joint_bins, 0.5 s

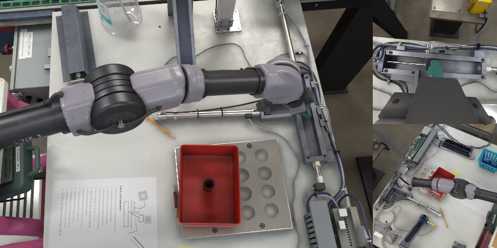R joints -13 82 -7 30 -13 45 3, 1137 57 32, 50 -2 -86, -1 -100 1, 0. Camera 756 -338 1037, 4 36 -93, 100 -9 0

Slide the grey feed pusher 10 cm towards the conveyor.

128 129 128 127 128 129 128 0
